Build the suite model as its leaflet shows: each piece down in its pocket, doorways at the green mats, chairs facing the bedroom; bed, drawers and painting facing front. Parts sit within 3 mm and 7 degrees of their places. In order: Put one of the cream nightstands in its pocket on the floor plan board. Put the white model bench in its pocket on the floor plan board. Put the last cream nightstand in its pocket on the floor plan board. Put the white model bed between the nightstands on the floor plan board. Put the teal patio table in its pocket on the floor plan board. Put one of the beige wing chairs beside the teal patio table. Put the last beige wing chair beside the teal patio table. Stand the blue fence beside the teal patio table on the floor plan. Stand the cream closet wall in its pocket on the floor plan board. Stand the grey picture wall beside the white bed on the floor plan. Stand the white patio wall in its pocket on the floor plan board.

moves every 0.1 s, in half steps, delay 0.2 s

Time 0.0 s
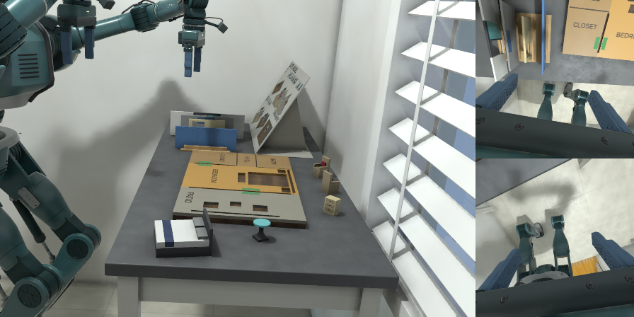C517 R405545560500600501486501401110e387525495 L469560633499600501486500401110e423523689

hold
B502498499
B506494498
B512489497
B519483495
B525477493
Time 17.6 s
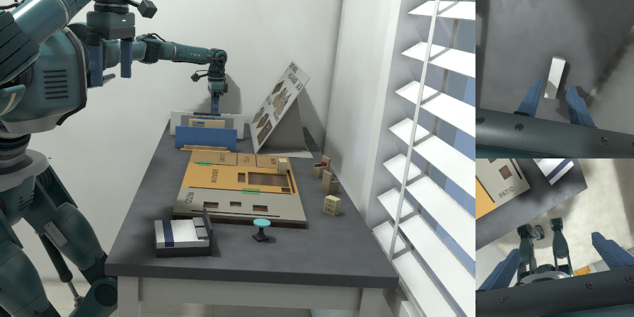C517 R440545498500600501476501403110e415525435 L485612726500600500483500598038e427548678

L496528498
L501532497
L501530497
L500526500
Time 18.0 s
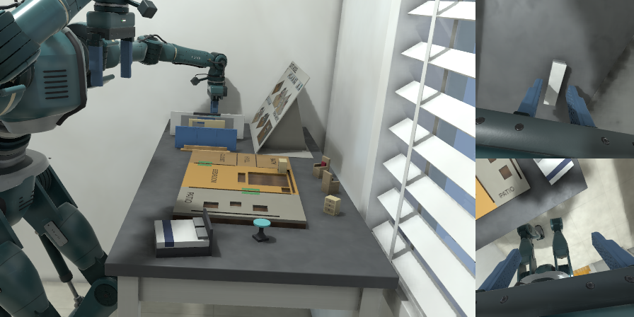C517 R440545498500600501476501403110e415525435 L484616726499600500482500598038e428549678

L498518501
hold
hold
L500498500500500500471
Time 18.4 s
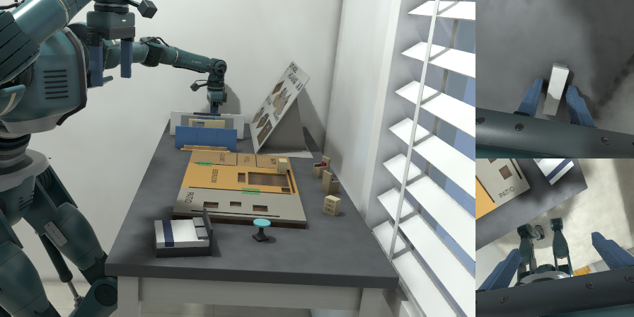C517 R440545498500600501476501403110e415525435 L484621726499600500483500598038e429550677

hold
hold
hold
hold
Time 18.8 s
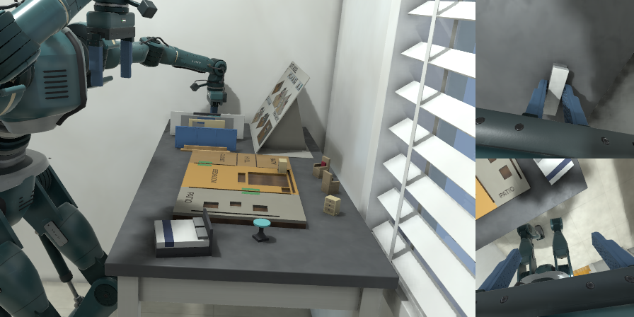C517 R440545498500600501476501403110e415525435 L484621726499600500483500598021e429550678

hold
L500482500
L500460500
L501436497500504500500
L502422492500510500500
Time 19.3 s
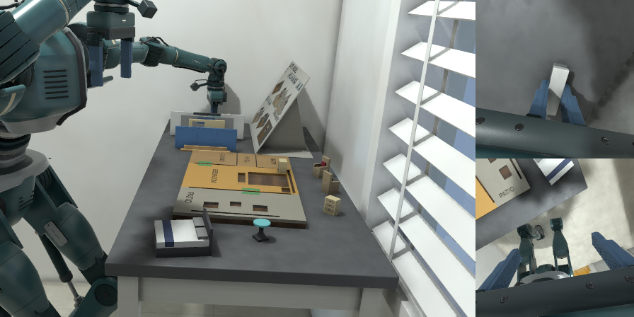C517 R440545498500600501476501403110e415525435 L484619725498600500483500598019e429550678

L504414476500516500500
L506416461501520502500
L509428437501522502500
L514448418501524502500
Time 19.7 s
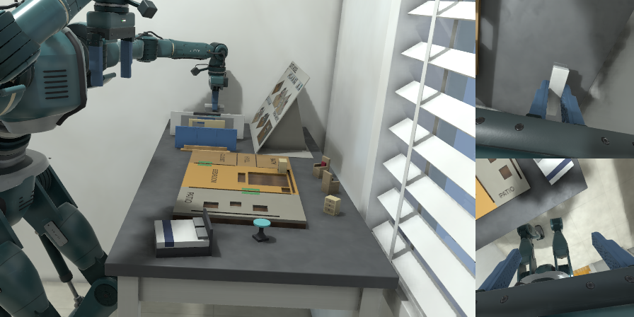C517 R440545498500600501476501403110e415525435 L485604723499600500489500599019e424547680

L515470405500526500500
L515488398498528501500
L516498395499528503500
L517502397501530502500
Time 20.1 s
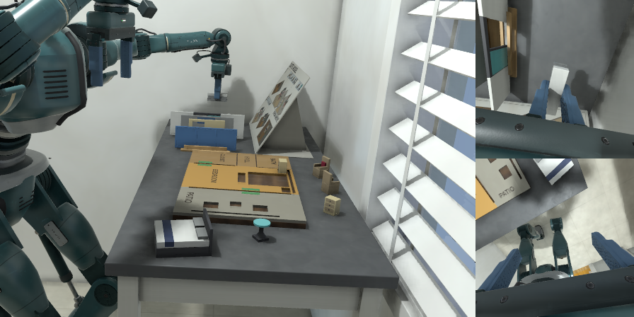C517 R440545498500600501476501403110e415525435 L487592707499600502507498600019e418546681

L516502395500532500500
L516502395498534501500
L517502397499534503500
L518500395501534502500
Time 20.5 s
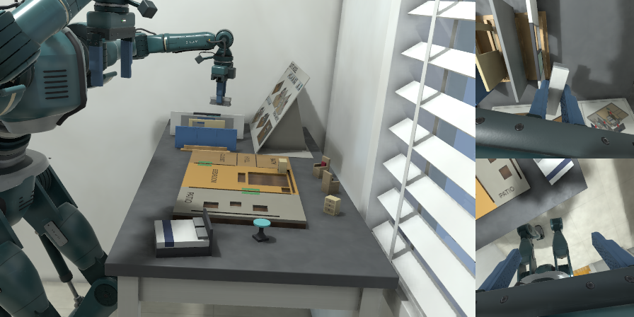C517 R440545498500600501476501403110e415524435 L491591685499600503529497596019e417546681

L517500397501534502500
L515500398501534502500
L515500398499536503500
Re500500500 L518500398499536503500e550492478
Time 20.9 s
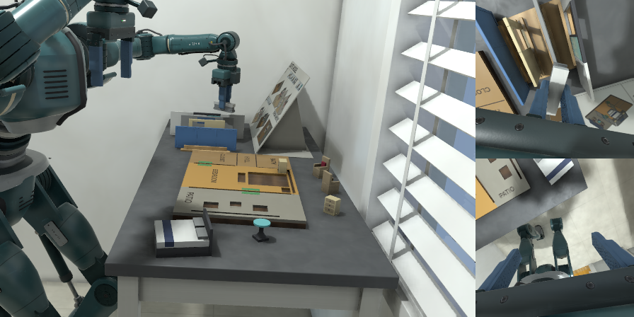C517 R440545498500600501476501403110e415524435 L495591662498600504553497585019e424546680

L518500398501536502500
L518498398502534499500
L515502398501534502500
L515500398499534503500
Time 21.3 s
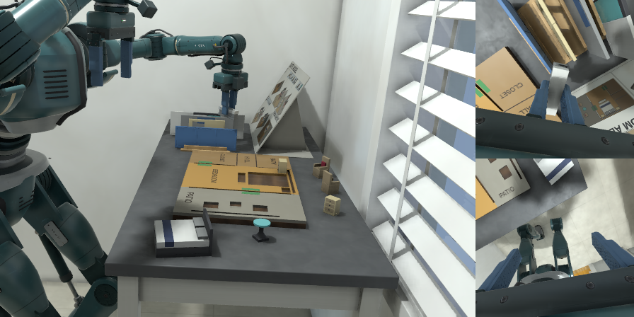C517 R440545498500600501476501403110e415524435 L499591641498600506573498568019e435545675

L517500397499534503500
L516500399501532502500
L516500399501532502500e559492443
L518500398501530502500e557490437
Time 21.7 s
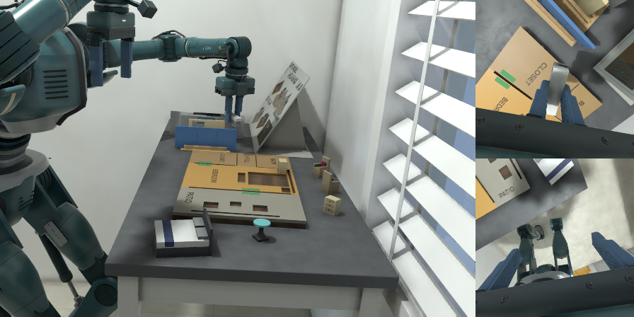C517 R440545498500600501476501403110e415524435 L502591618498600507588499547019e449544666

L518500398501528502500e558492427
L515504398501528502500e551494427
L516514399500526500500e545500426
L516526407500524500500
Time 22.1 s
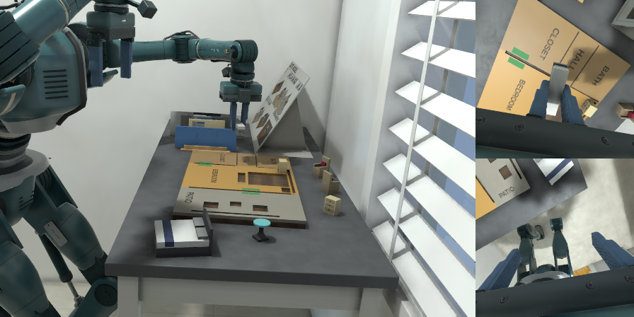C517 R440545498500600501476501403110e415525435 L506592596498600508597500526019e462543651

L513544420500520500500
L509560440500518500500
L507566462500514500500
L503562482500510500500
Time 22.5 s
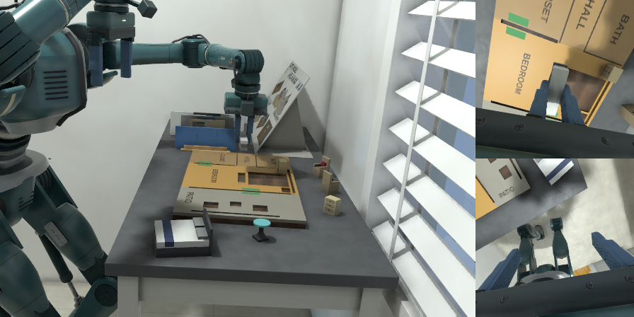C517 R440545497500600501476501403110e415525435 L509597576499600509600500508019e471544635

L500552493500506500500
L501540497500504500500
L500522500
L500508500
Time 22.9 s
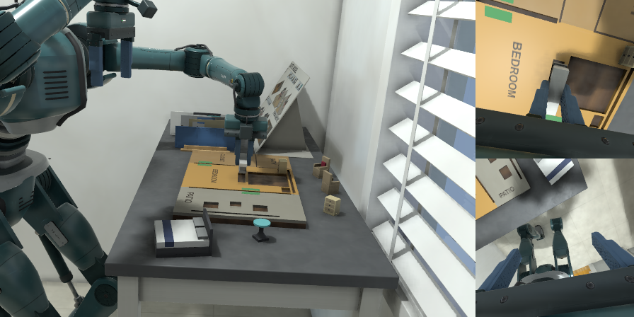C517 R440545498500600501476501403110e415525435 L510610571499600510600501500019e473550630

hold
hold
L501502502
L499504503
L499508503
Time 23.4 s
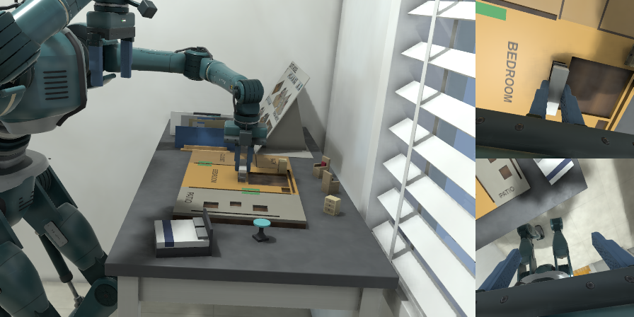C517 R440545498500600501476501403110e415525435 L510613571499600510600501499019e473551630

L500508500
L500508500
L500508500
L501508497
